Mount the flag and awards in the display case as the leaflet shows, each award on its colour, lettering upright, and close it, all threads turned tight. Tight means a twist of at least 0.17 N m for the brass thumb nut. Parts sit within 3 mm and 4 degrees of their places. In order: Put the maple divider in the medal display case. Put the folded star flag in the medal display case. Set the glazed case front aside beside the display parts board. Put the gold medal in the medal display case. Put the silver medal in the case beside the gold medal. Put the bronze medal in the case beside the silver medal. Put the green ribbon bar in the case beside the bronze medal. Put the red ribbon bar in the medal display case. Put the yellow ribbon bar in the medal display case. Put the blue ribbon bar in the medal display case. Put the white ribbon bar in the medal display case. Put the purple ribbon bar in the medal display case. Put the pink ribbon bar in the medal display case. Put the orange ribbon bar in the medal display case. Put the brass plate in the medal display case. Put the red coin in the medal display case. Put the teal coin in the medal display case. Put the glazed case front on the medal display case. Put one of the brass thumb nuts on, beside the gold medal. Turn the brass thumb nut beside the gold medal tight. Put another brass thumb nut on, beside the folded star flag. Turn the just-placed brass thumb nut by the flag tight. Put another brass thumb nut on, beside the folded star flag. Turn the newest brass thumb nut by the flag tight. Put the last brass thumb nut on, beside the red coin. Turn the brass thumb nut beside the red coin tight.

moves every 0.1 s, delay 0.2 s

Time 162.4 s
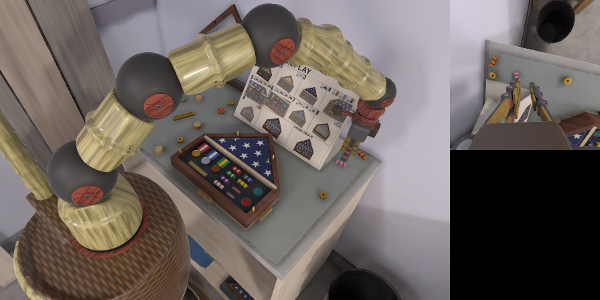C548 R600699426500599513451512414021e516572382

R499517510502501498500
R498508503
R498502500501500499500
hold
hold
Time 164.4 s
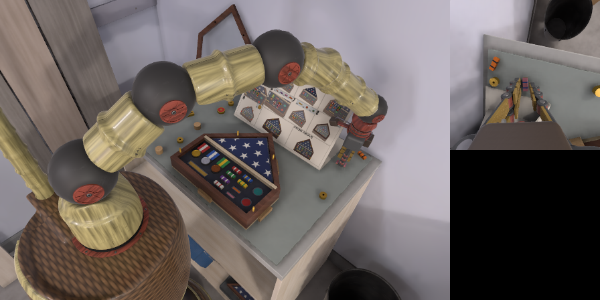C548 R602715433502599517450516415021e521586386

hold
R498498499500500500487
hold
hold
R498498500
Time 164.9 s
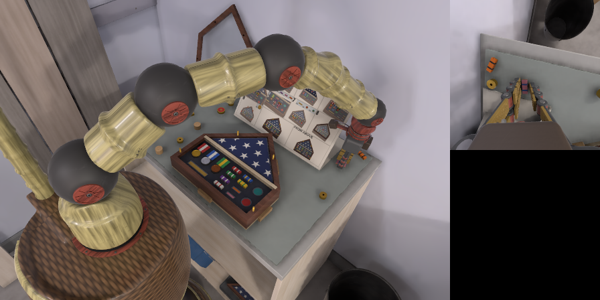C548 R602717433502599517450516415021e522588386

hold
hold
hold
hold
R499498500500500500495
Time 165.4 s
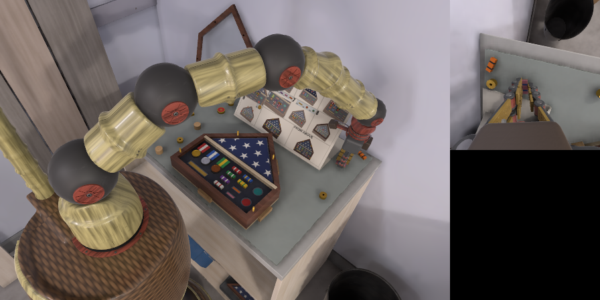C548 R602717433502599517450516415012e522588386

hold
hold
hold
R498492499
R498487497499500500500
R497488488495500502500
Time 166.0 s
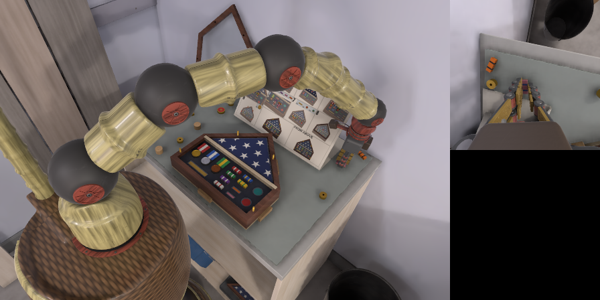C548 R602717433502599517450515415012e522588386

R495495478491499505500
R495501477490499506500
R497504483492499505500
R497505491495500502500
R498503496
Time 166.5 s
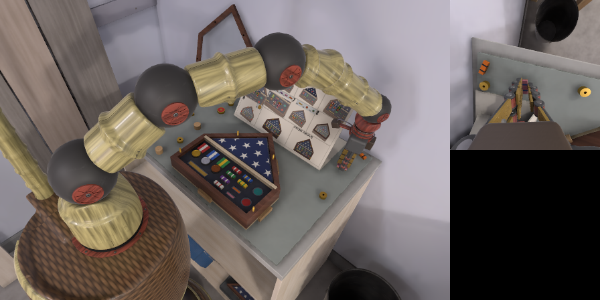C548 R601715426496600508450505414012e522588386

R498500499
R498499500500500500500
hold
hold
hold
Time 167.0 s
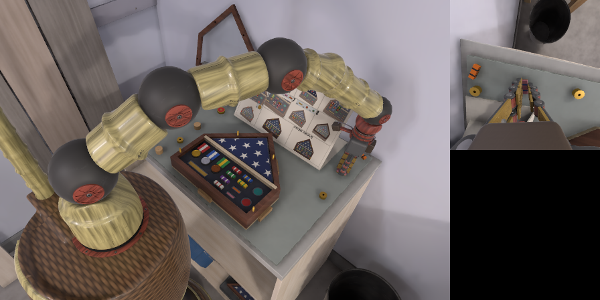C548 R600717424494600503450500414012e523590386

R498498499500500500510
R498498499500500500507
hold
R499498500
hold
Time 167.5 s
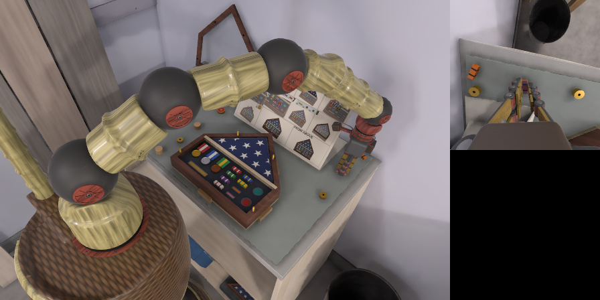C548 R600717424494600503450500414015e523590386

hold
R498493500
R498486500
R498480500499500497500
R497479500497500495500
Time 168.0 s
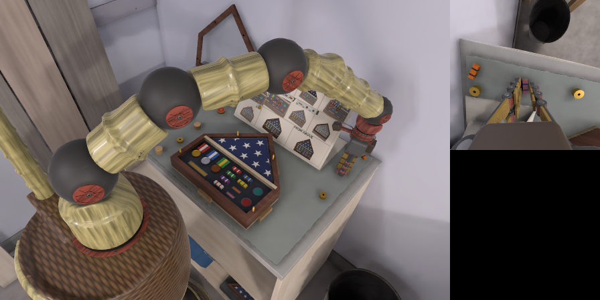C548 R600716424494600503450500414019e523590386

R497484501497500494500
R498491501498499497503
hold
R499499499500500500500
hold
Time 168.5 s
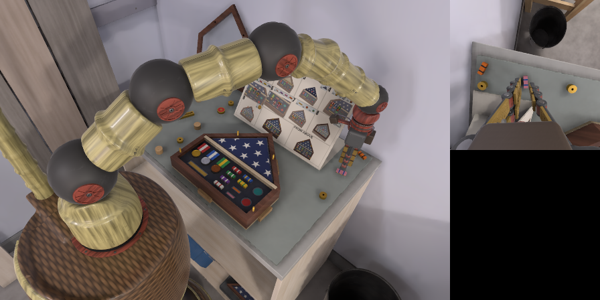C548 R600709424500600500450500413019e520583387

R498498499500500500503
R497498500500500500500
R498498500
hold
hold
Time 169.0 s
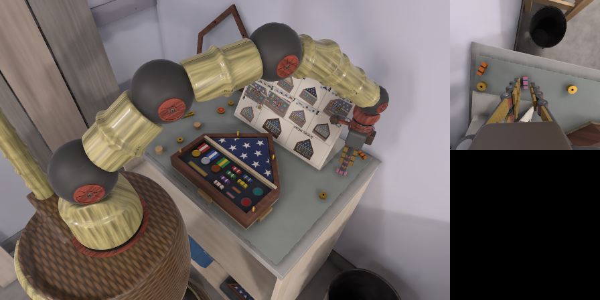C548 R600710424500600500450500413022e520583387

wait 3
R498504499
R498510498500501500500
R497515498
R499514499
R499510500
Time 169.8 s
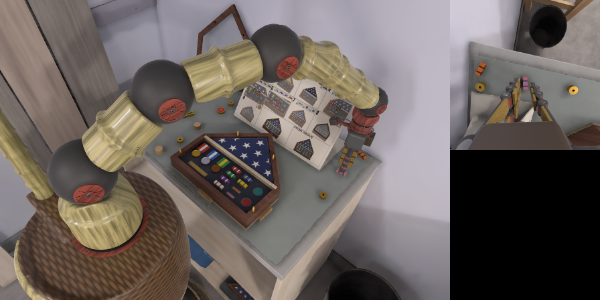C548 R600712424500600500450500414022e520584387

R499506499500500499486
R498502499
hold
hold
hold
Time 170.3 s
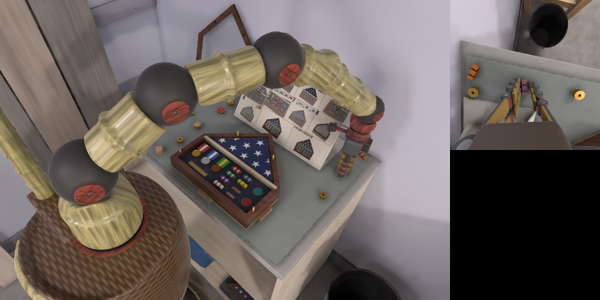C548 R600718423500600500449500414022e521588388

hold
R498497500
R498490500500500500496
R497480500
R492466498
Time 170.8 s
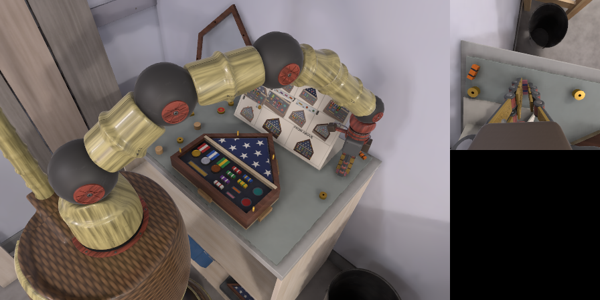C548 R600717423500600500449500414012e521587388

R483457495500501500500
R466454490499503501500
R450459485499505502500
R438471481499505502500
R433481479499505502500
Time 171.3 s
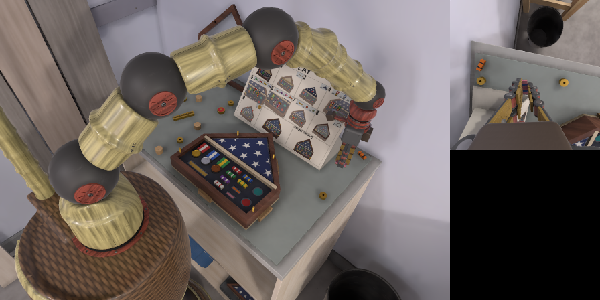C548 R593702422501600500448500415012e514572385

R431491479498505502500
R431496479498505502500
R430502479499504502500
R430504478499504502500
R430506478499505502500
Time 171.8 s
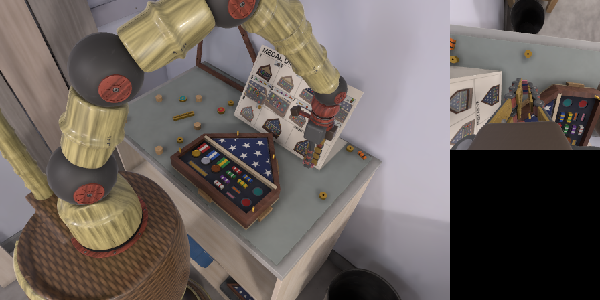C548 R561694412500600498440498420012e496550380

R430508479499505501500
R431511479499505501500
R433512480499505502500
R440511481499505502500
R450510484499504502500
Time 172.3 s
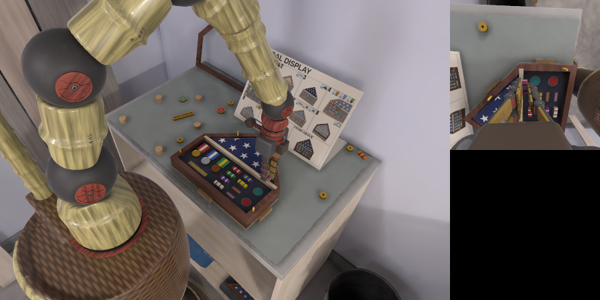C548 R526698402499600497434497425012e480540376

R463508488499503501500
R475505492500502501500
R488502496
hold
R500499499
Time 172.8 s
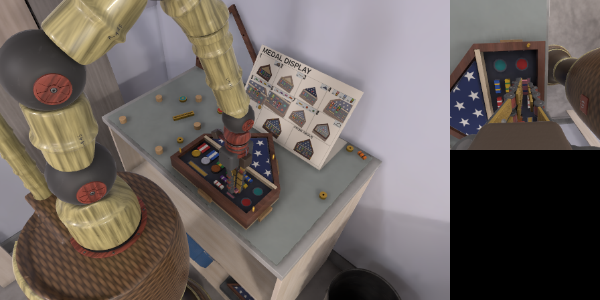C548 R503703395497600496430495429012e472538375

hold
hold
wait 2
R500499499
hold
hold
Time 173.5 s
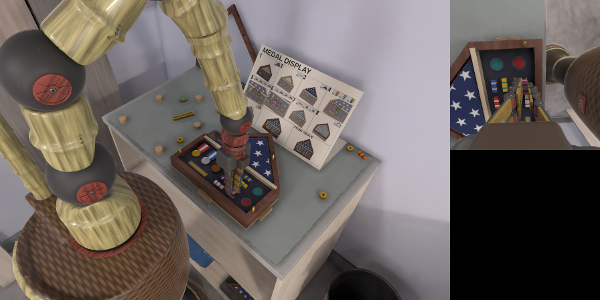C548 R502704395496600496429495429012e472538375

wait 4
R498500497
R497503496
R497505496
R499506498
R499506499
R499505499
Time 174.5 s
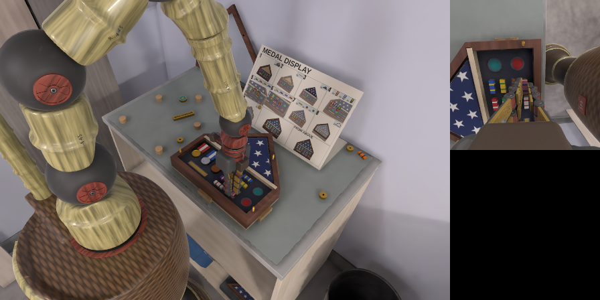C548 R502705394496600496429495429012e473539375

R499503499
R500501499
hold
hold
hold
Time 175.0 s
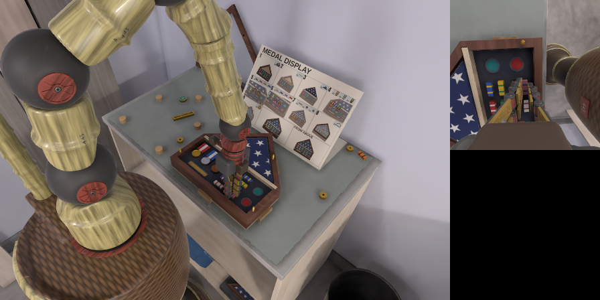C548 R502708394496600496429495429012e475541377

R499499499500500500510
R499499499500500500505
hold
hold
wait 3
R500499500
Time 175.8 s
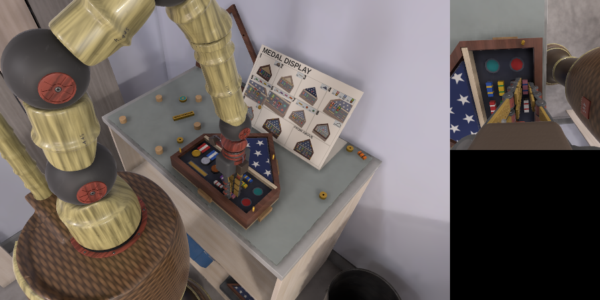C548 R502708394496600496429495429016e475541377

hold
hold
R500494499
R500487500
R506481506500502499500
R516478517500504499500
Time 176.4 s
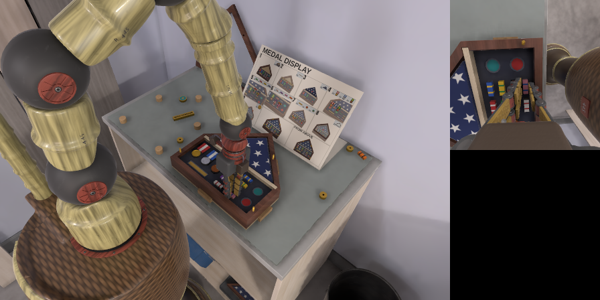C548 R502707394496600496429495429017e475541377

R529479529500506499504
R539483540501508500500
R545487545501509500500
R547489547501508499500
R547490547501508498500
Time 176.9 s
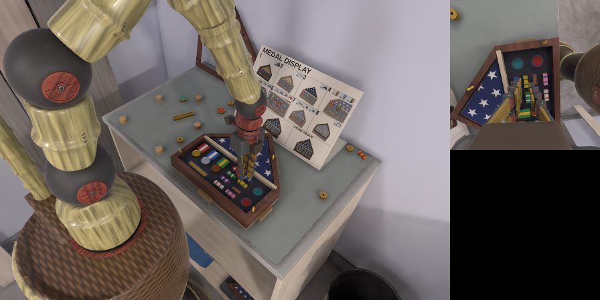C548 R515698407497600497423496436017e473538378

R547492547501508498500
R547493547502508498500
R547494547502508498500
R543495543502508499500
R537496538501508499500
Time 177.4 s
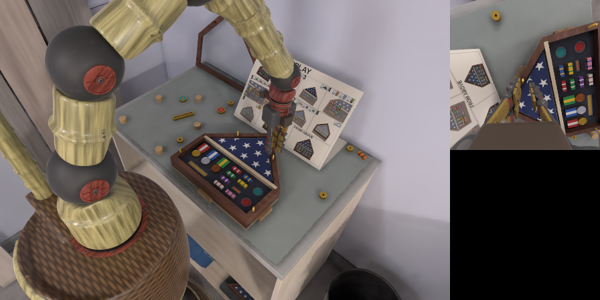C548 R539694431498600498415498448021e484546389

R529497529501506498500
R520497521502505498500
R511497511
R504497504
hold
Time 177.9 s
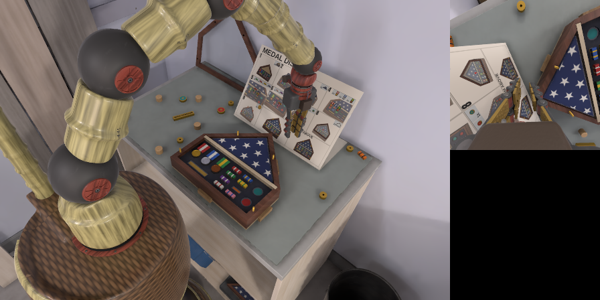C548 R556693447499600499409499458021e492556397

hold
B500497500
B499487500
B498474500
B496460500
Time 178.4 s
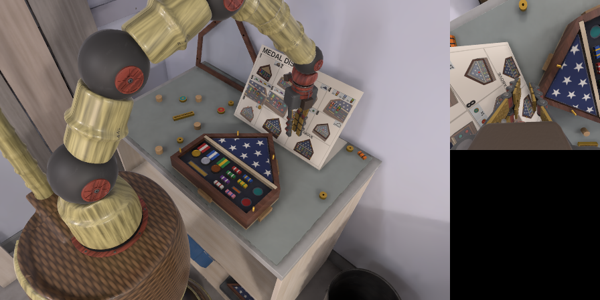C548 R557693448500600500409500458021e493557397

B495450500
B495443500
B495441500
B495442500
B495447500
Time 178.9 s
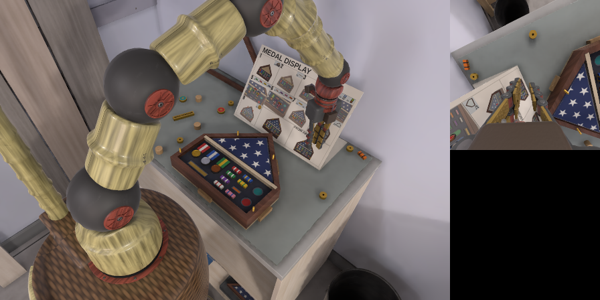C548 R573693430500600500409500458021e507557382

B496456500
B497469500
B498483500
hold
hold
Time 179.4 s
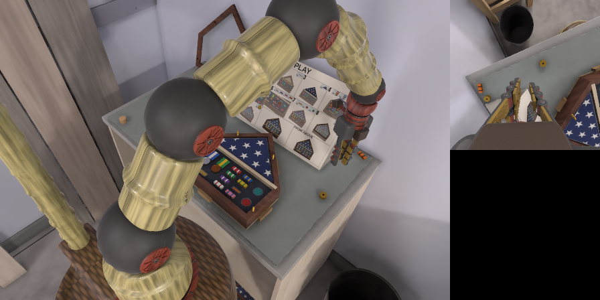C548 R589693414500600500409500458021e524557365

hold
hold
hold
hold
hold
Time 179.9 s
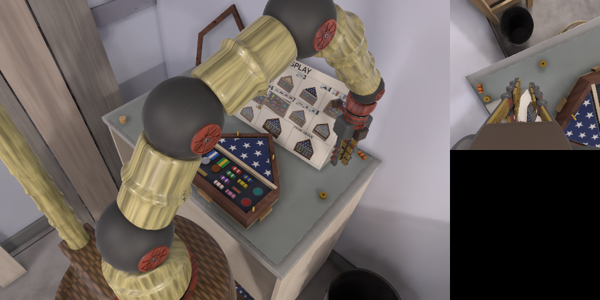C548 R588693415500600500409500458021e525557364

hold
hold
hold
hold
hold
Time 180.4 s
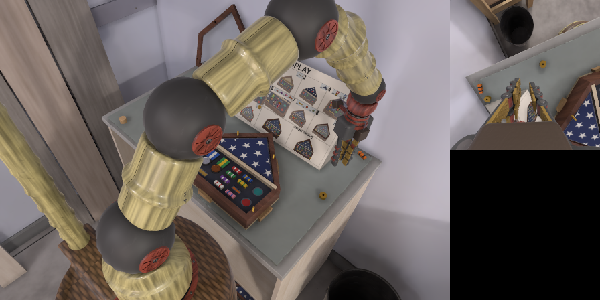C548 R588693415500600500409500458021e525557364

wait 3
R501497500500495500500
R504497501500489500500
R507497503500480499500
R510499505500472499500
R513501508500464498500
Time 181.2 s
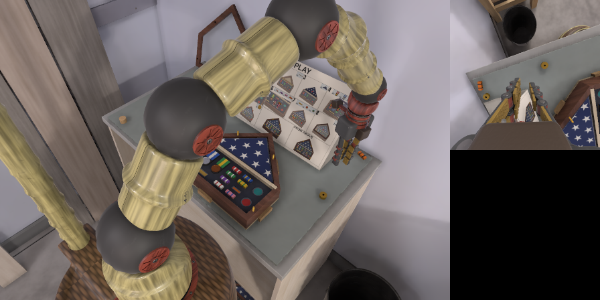C548 R589693415500600500414500449021e525557364

R516504510500459498500
R518506511500456498500
R520506512500455498500
R521506513500455498500
R521507513500455497500
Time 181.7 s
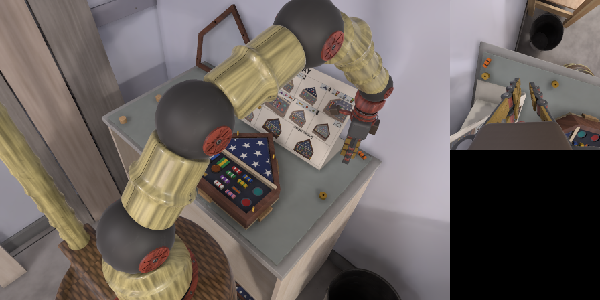C548 R598695420502600501464501407021e529562367

R520508513499455497500
R519508514499455497500
R519508515499455497500
R518509515499456497500
R518508515498456496500
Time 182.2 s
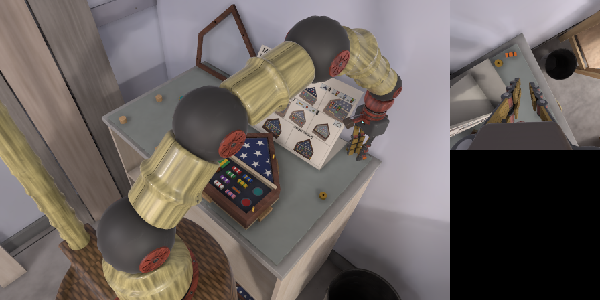C548 R608699427504600502541500409021e535572371

R516509515498455496500
R514509515498455496500
R513509514498455497500
R511508514498455496500
R510507513498456496500
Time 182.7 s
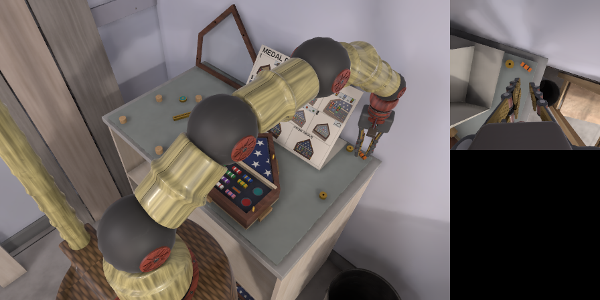C548 R618705435507600503593495464021e540584375

R507506511497461496500
R506504508498468497500
R502502504499480498500
hold
hold
